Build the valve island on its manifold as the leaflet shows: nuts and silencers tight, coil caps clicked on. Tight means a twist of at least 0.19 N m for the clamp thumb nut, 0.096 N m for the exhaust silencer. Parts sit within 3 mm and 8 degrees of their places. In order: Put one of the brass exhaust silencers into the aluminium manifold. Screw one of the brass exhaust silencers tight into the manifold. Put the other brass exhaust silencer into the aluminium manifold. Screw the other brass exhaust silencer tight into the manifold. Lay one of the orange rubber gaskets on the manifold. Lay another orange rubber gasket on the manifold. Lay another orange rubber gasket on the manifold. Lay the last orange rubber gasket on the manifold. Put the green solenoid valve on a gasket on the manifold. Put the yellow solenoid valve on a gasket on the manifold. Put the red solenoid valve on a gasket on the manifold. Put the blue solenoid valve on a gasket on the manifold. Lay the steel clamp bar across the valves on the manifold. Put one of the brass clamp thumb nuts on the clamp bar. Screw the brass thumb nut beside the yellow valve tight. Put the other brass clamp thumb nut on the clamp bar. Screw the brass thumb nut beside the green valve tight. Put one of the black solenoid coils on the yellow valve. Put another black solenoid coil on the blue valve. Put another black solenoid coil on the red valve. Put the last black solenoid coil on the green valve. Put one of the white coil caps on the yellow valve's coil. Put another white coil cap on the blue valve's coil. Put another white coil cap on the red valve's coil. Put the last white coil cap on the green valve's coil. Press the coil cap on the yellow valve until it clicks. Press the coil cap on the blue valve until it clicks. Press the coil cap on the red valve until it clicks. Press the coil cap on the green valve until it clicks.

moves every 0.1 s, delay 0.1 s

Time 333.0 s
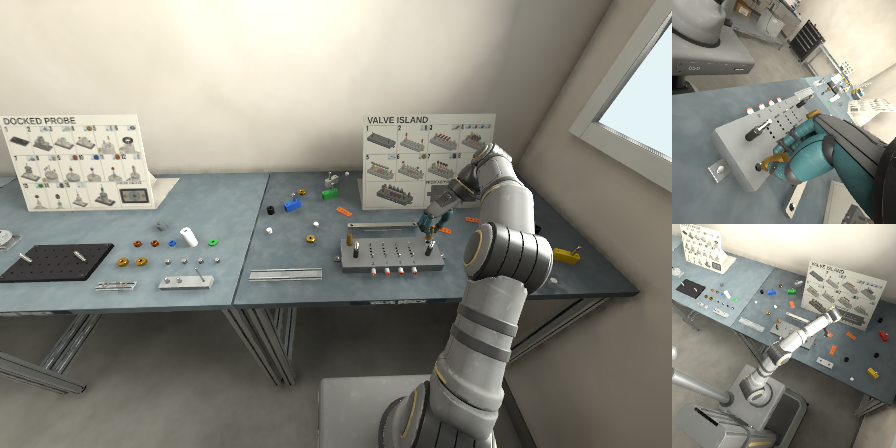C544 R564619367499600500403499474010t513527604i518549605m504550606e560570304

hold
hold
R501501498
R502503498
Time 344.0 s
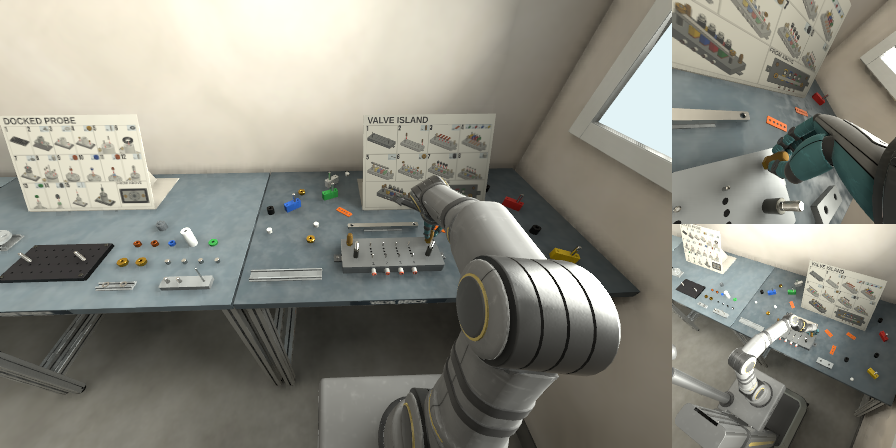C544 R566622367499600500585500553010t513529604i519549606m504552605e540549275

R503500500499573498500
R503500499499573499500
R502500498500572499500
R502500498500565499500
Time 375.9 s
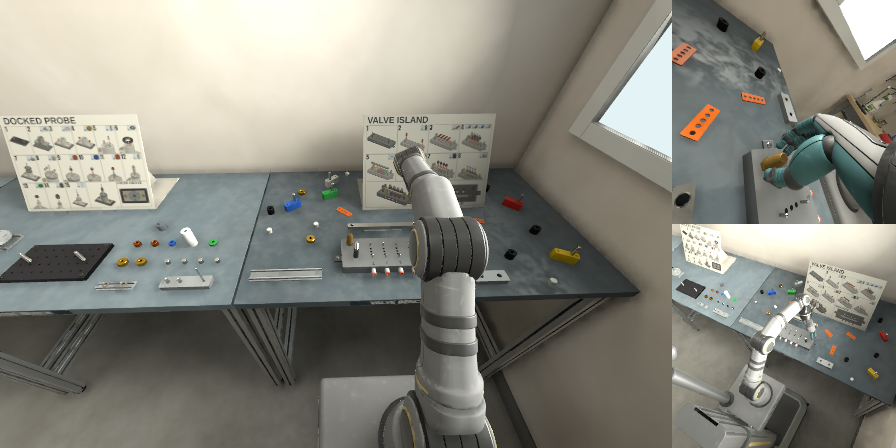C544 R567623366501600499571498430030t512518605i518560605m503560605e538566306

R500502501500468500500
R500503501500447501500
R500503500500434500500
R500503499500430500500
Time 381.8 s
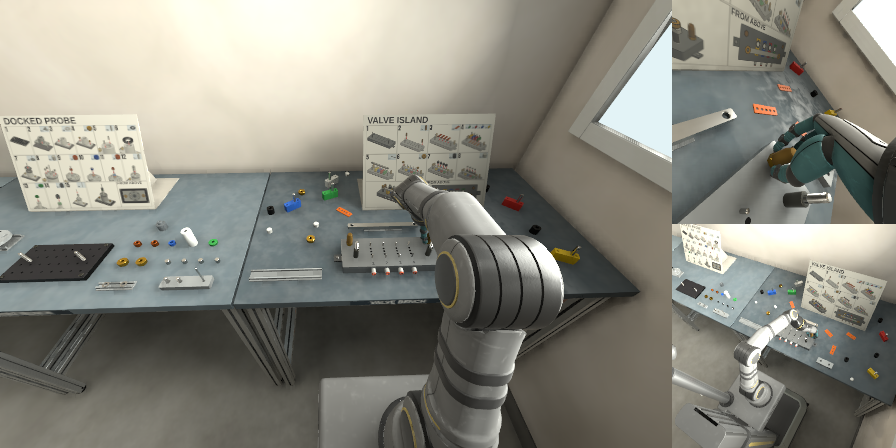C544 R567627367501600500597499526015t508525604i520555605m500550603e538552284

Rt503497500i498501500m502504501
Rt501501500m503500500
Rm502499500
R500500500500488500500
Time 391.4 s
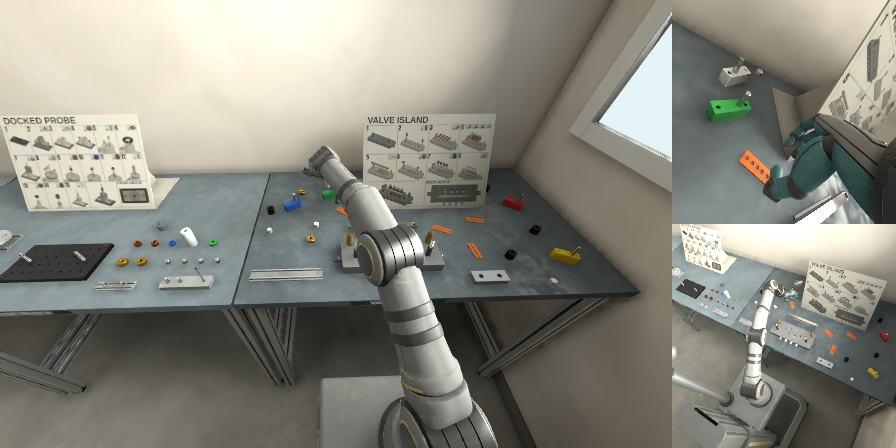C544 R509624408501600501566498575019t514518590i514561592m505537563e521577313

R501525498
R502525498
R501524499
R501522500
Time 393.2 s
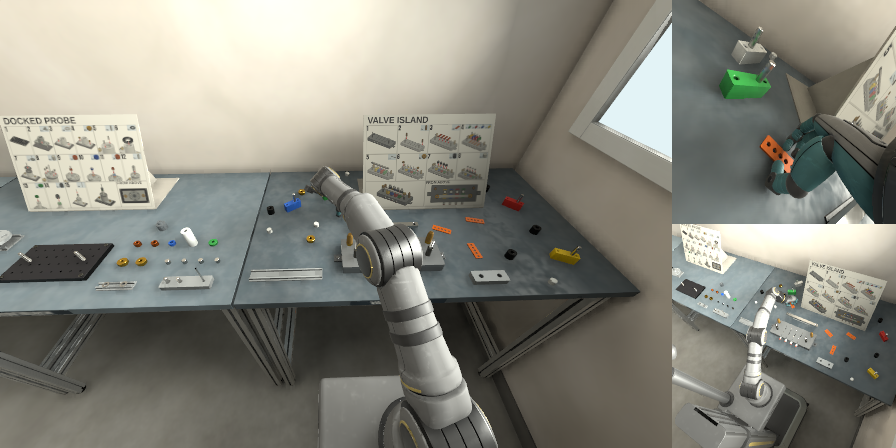C544 R509638408501600501565498576009t514524591i515553591m505537562e521577313

Rt500501499i500498499m500500499
Rt500503498i500497498m500500497
hold
Rt501504499i501496499m500500497
Rm500500497
hold
R501498500t500504499m500500497
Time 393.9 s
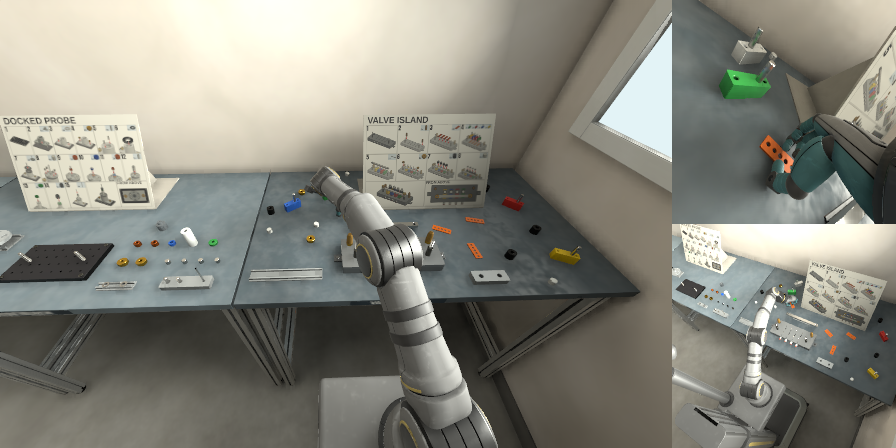C544 R509638408501600501565498576008t515524590i515553592m505537559e521577313

R501495499e505498500
R502489497500501500500
R503483493500503501500i500496498m500501498
R506477485500507500500
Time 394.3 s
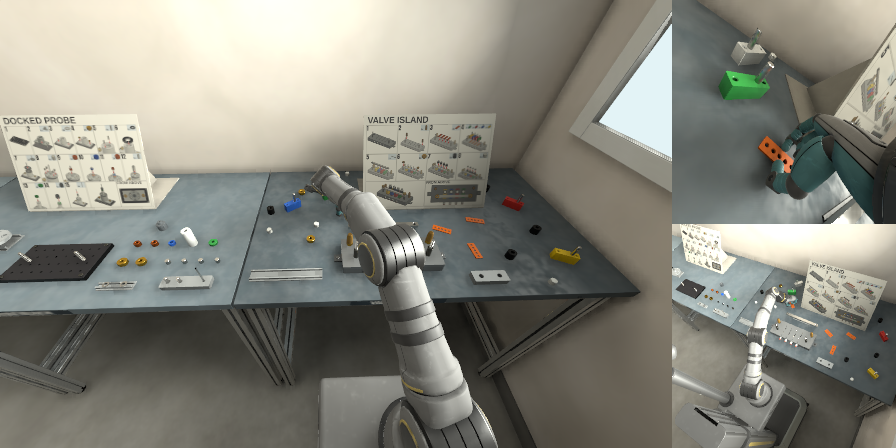C544 R509637407501600501565499576008t515524591i515552592m505537556e522577313

R510473473500513500500
R513468461500519500500
R517466452500523500500
R519468446499526500500
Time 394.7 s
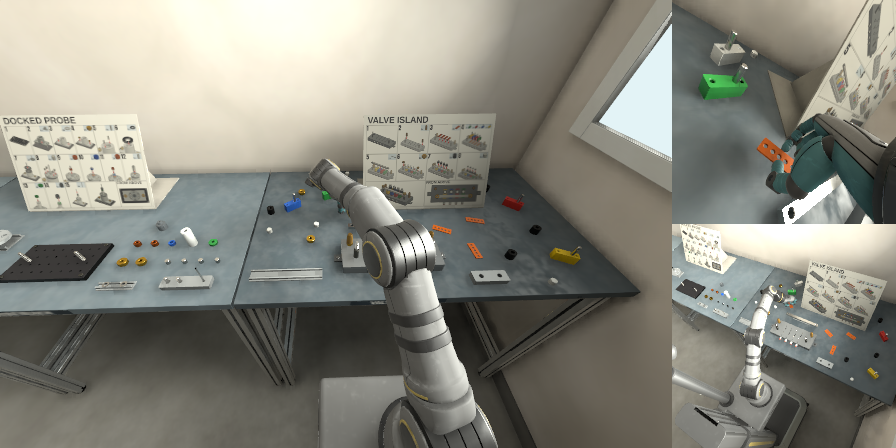C544 R513627398501600501576498565008t514524591i515552592m505538554e523567305

R521473441499528500500
R522480438499530500500
R522486437499531500500
R522497442499530500500
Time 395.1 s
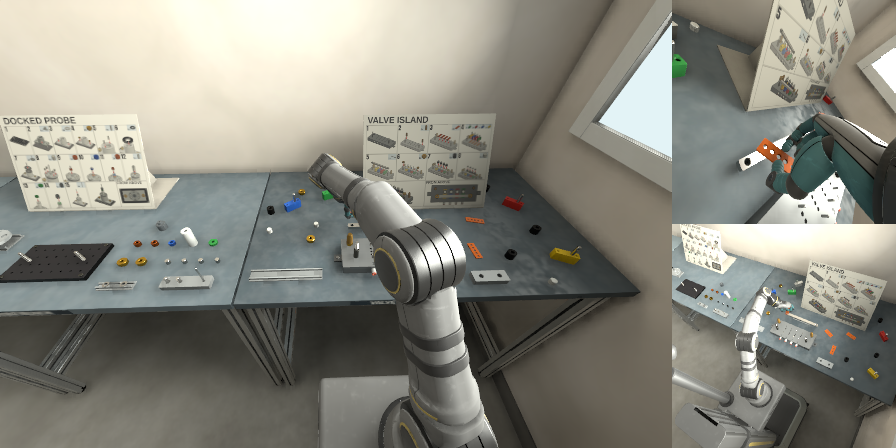C544 R518619381501600501591499542008t514524591i515552592m505538554e525559295

R520511449499526500500
R517521459499521499500
R513523470499515499500
R508518481499510500500
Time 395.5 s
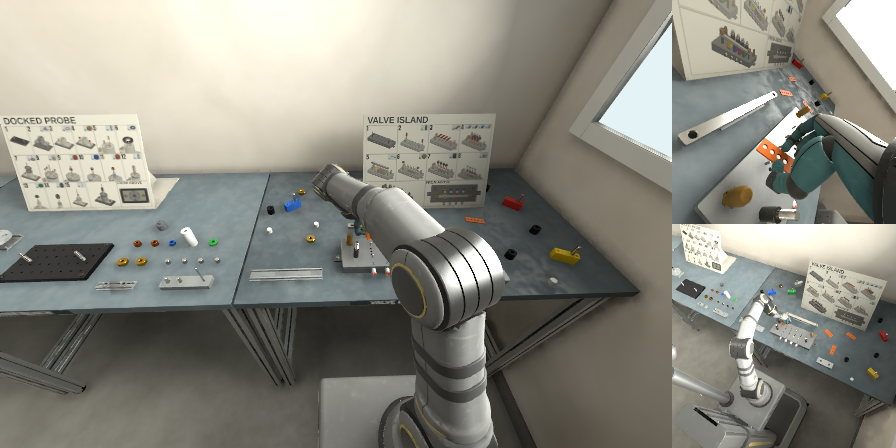C544 R525621363501600501599499512008t514524591i515552592m505538554e528554286

R504511490
hold
hold
hold
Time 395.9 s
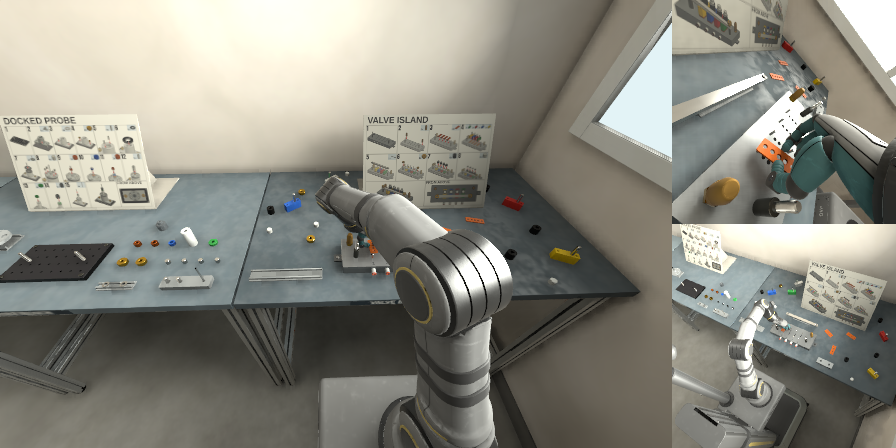C544 R526626358501600500600499504009t514524591i515552592m505538554e528553285

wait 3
R501501500
R501502500
hold
R501502500
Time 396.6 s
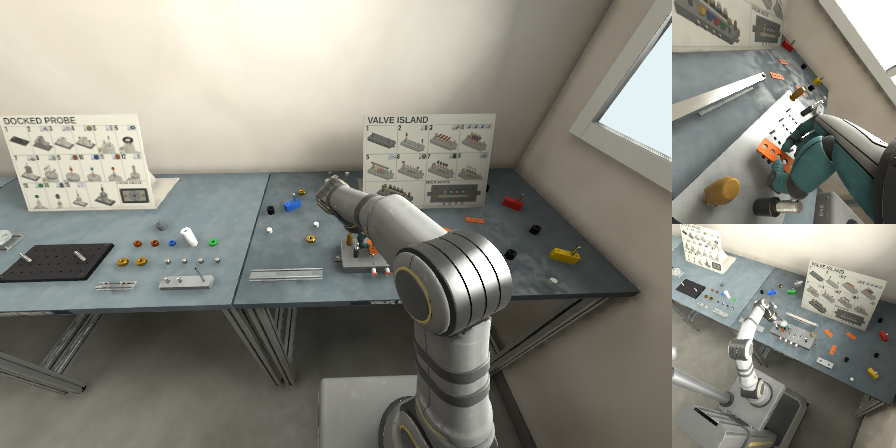C544 R527626357501600500600499504009t514524591i515552592m505538554e528553285

R501503500
R500504500
R500506500
R500507500
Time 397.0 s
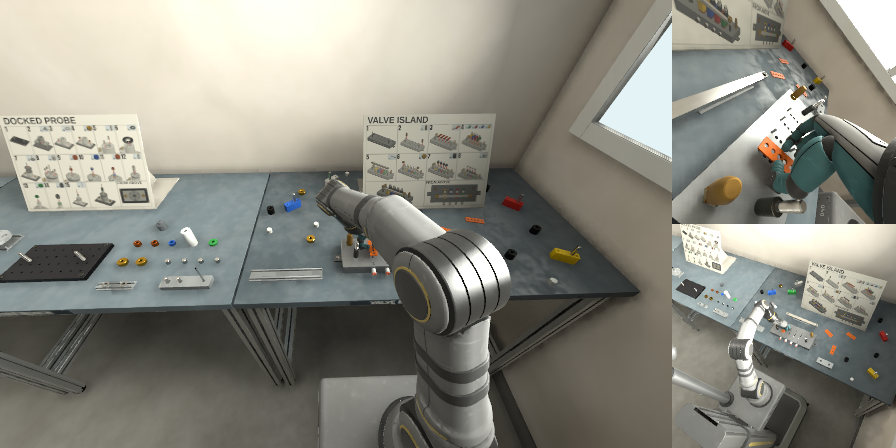C544 R527627357501600500600499503009t514524591i515552592m505538554e528553286

R500508500
R500507500
R500506500
R500505500
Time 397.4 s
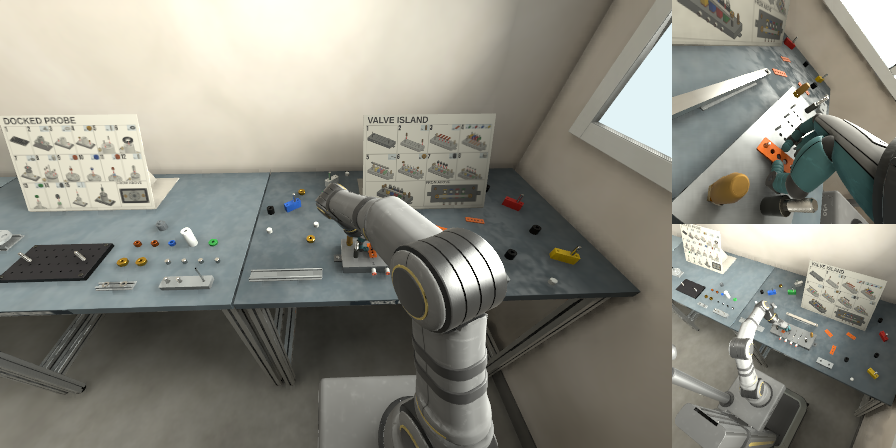C544 R526630357501600500600499503009t515524591i515552591m505538554e528554286

hold
hold
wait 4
Rt500502499i500498499
Rt499500500i500499500
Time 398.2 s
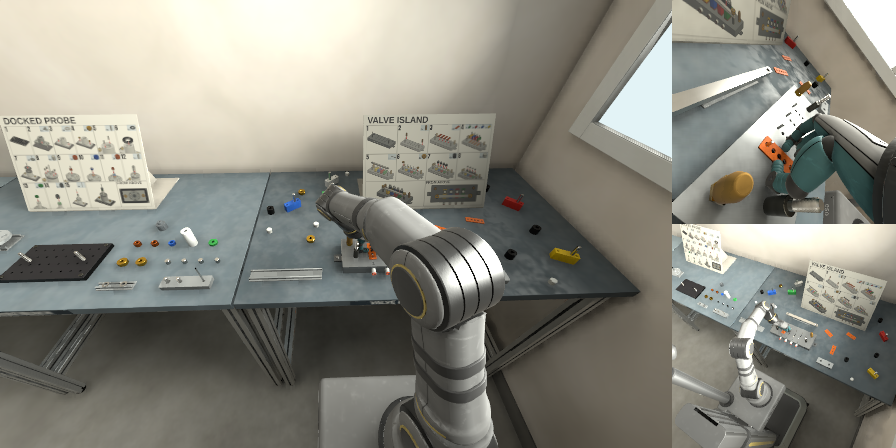C544 R526631357501600500600499503009t515524591i515552591m505538554e527554287

Rt500499500i500501500
Rt500498500i500502500
Rt500497501i500503500
Rt499496501i499504500
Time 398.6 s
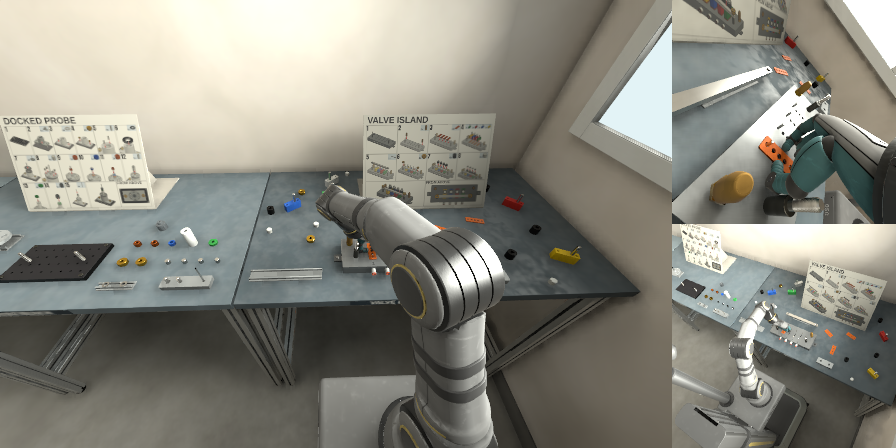C544 R526631357501600500600499503010t515523591i515553592m505538554e527554287

Rt499493500i499506500m500499503
Rm500499505
Rt498494499m500499506
Rt498495499m500500505
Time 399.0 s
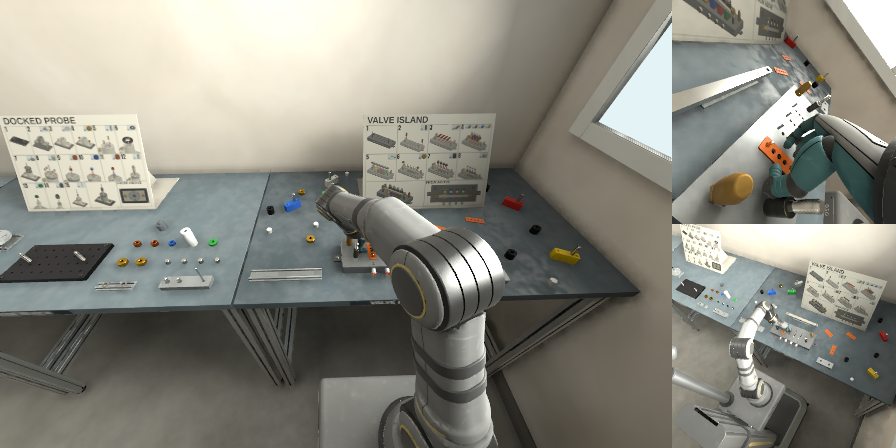C544 R526631357501600500600499503017t515519591i514559592m505537558e527554287

Ri500501500
Rm500500502
hold
Rt498500500i500497499m500500499
Rt498502500i500496499m500500497
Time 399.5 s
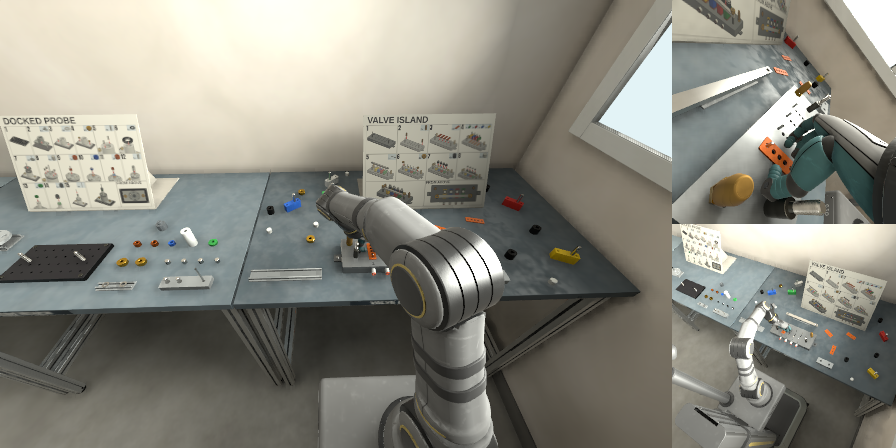C544 R526631357501600500600499503019t515517590i514560592m505537562e527554287

hold
R500498499i500502501m500500502
R501487500m500500503
R504475501500498500500t498498501i499504501
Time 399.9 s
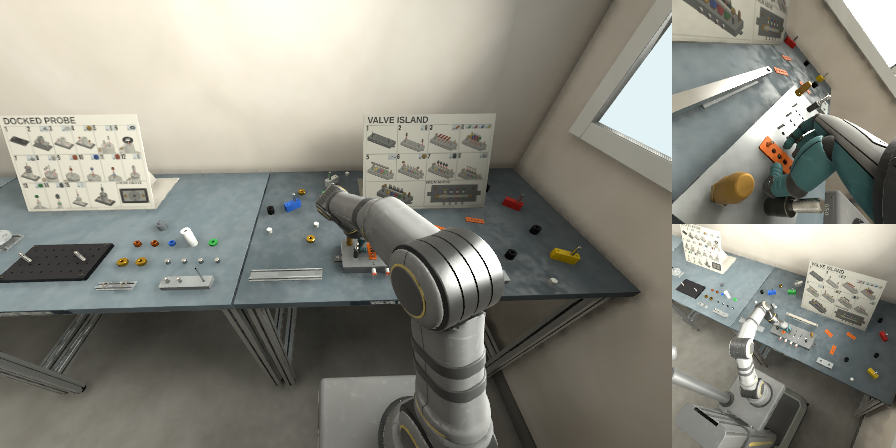C544 R526631357501600500600499503015t515520590i514558591m505537561e527554287

R517467507500491500500t498497501
R533469514500483500500t499497501
R548477521500476499500t500499500
R555484526500472500500
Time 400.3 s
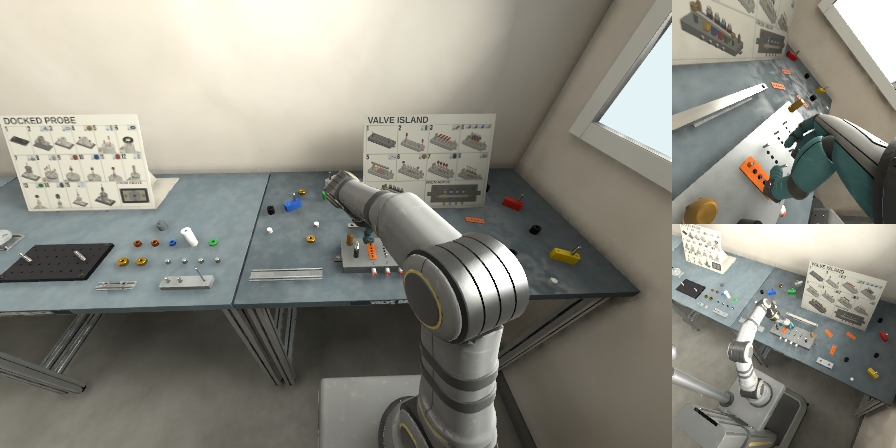C544 R533621360501600500599499515019t513518591i514561592m505537562e530552283

R558490528501470500500
R559493529501469500500
R560495528501468499500
R560496529501468499500
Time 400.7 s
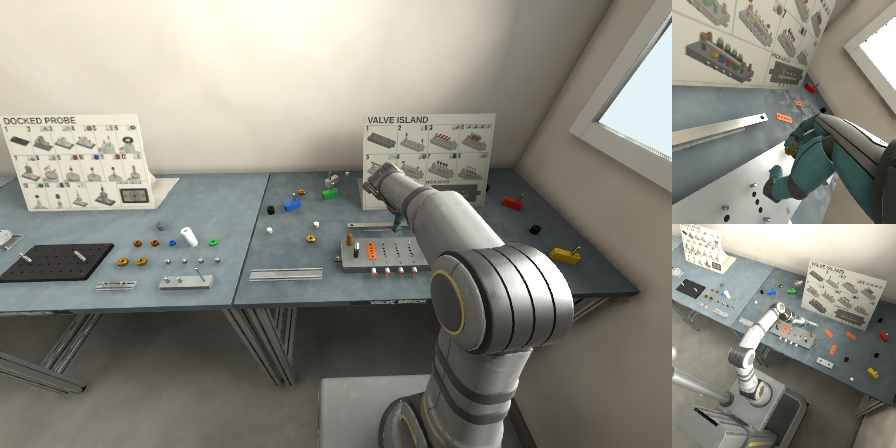C544 R551618370501600500588500547019t513518591i514561592m505537562e535550279

R559500528501469500500
R557504528501470500500
R554512526501472500500
R550518525501474500500
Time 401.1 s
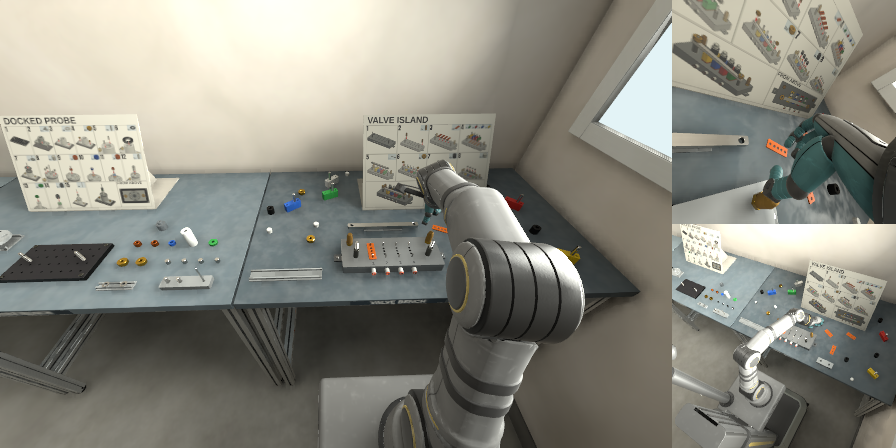C544 R570618379501600500566500575019t513518591i514561592m505537562e540551282

R542519521501479500500
R532515516501484500500
R519509510501490500500
hold
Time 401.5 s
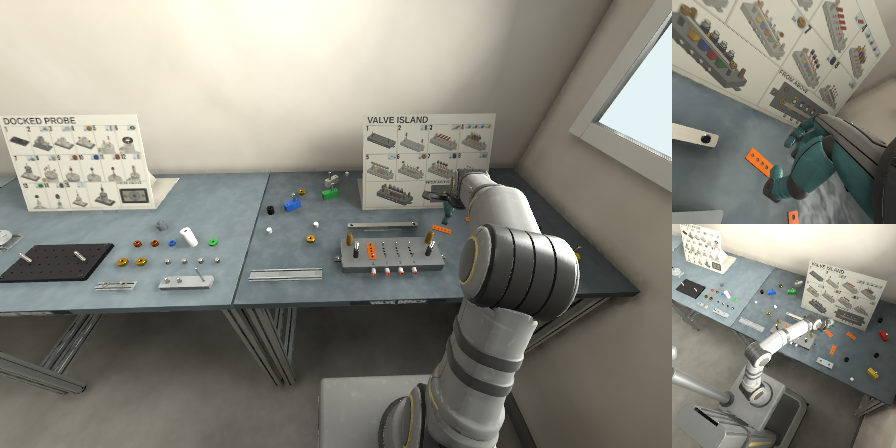C544 R583624385501600500546499589019t513518591i514561592m505537562e547555289

R503502502
hold
hold
hold
hold
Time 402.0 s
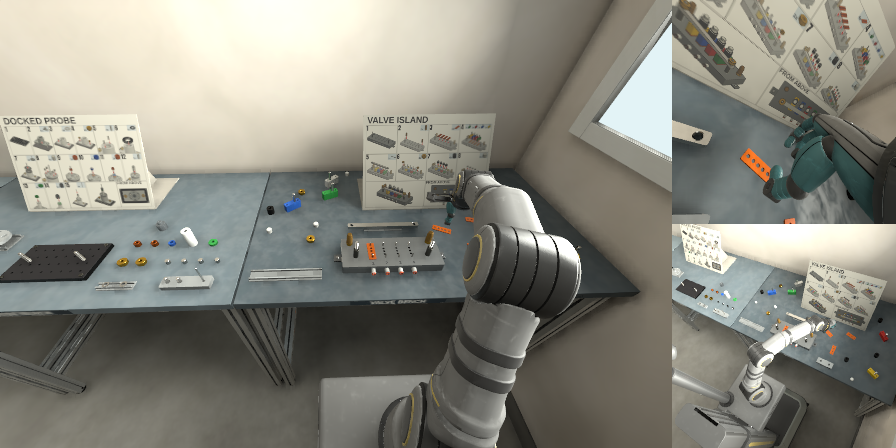C544 R585624386501600501544499590019t513518591i514561592m505537562e549556290

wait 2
R500510500
R500519499
R500525499
R500525499500499500500
R500523499
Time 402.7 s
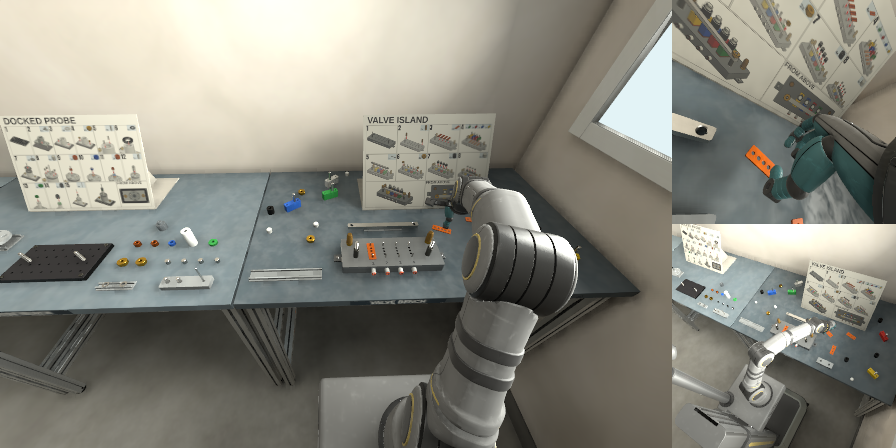C544 R585629386501600501544499590019t513518591i514561592m505537562e549556291

R500523499
R500517500
R500513500
hold
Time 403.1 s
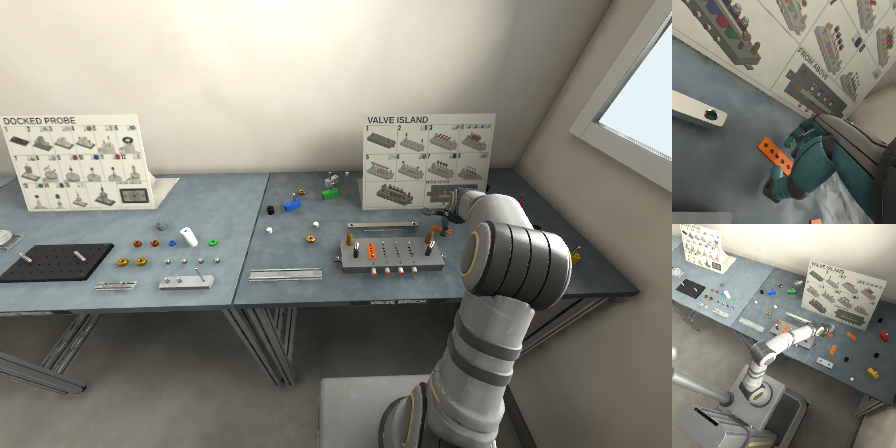C544 R585637386501600501543499590019t513518591i514561592m505537562e550558293

hold
hold
Rt501503500i501497500
Rt501505500i501495500
hold
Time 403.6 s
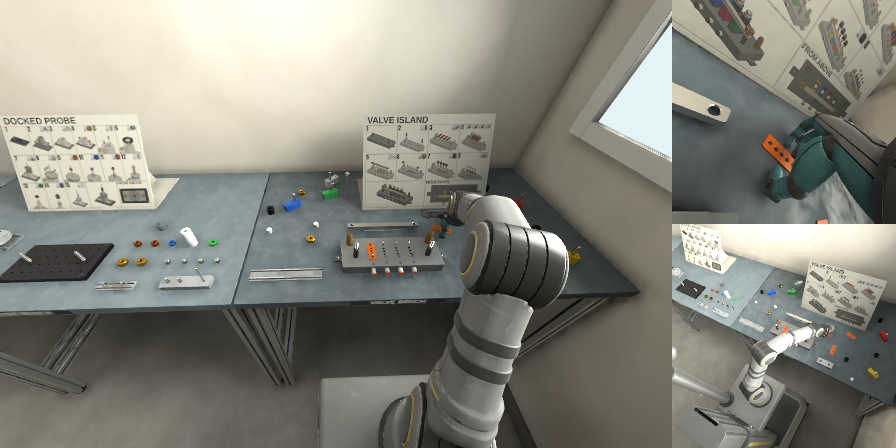C544 R585638386501600501543499590018t513518591i514561592m505537562e550558294

Ri500495500
Rt500502500i500495500
hold
Rt500502500i500496501
